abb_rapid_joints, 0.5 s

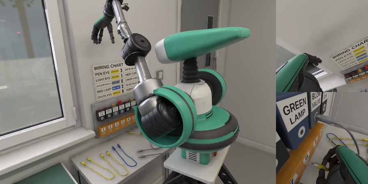R joints 87 62 -112 101 -137 78 -15, 512 -393 84, 48 4 -88, -16 -98 -13, 0, tips 18 38 105, 18 60 107, 6 45 63, -10 43 56, -22 42 51. L joints 142 -17 -85 9 -90 100 -154, 515 -20 690, 3 0 -100, -100 0 -3, 96, tips 15 12 123, 21 -106 124, 4 -106 125, -13 -107 122, -28 -104 102. Torso joints 319. Base. Camera -227 649 666, 60 -75 -27, -79 -61 -5
T_ROB_R: MoveAbsJ [86.8,62.0,-112.1,100.8,-137.4,78.1,-15.4], vmax, fine, tool0;
T_ROB_R: g_MoveTo 0.0;
T_ROB_R: Set_thumb [17.8,37.8,105.4];
T_ROB_R: Set_index [18.3,60.1,107.1];
T_ROB_R: Set_middle [6.5,44.6,62.6];
T_ROB_R: Set_ring [-9.9,42.6,56.2];
T_ROB_R: Set_little [-21.8,41.7,51.1];
T_ROB_L: MoveAbsJ [142.1,-16.6,-85.0,8.7,-90.4,99.8,-154.4], vmax, fine, tool0;
T_ROB_L: g_MoveTo 96.0;
T_ROB_L: Set_thumb [15.0,12.0,123.1];
T_ROB_L: Set_index [21.1,-105.6,124.2];
T_ROB_L: Set_middle [3.9,-106.2,125.3];
T_ROB_L: Set_ring [-12.6,-106.9,121.5];
T_ROB_L: Set_little [-28.2,-104.4,102.2];
Set_torso [318.9];
Set_base [0.0,0.0,0.0];

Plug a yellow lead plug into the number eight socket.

T_ROB_R: MoveAbsJ [87.2,60.3,-111.3,97.8,-133.4,79.1,-18.8], vmax, fine, tool0;
T_ROB_R: Set_thumb [20.1,52.7,96.5];
T_ROB_R: Set_index [21.1,46.5,99.7];
T_ROB_R: Set_middle [6.5,44.7,62.5];
T_ROB_R: Set_ring [-10.0,42.8,55.9];
T_ROB_R: Set_little [-21.4,41.7,51.1];
Set_base [0.1,0.0,0.0];
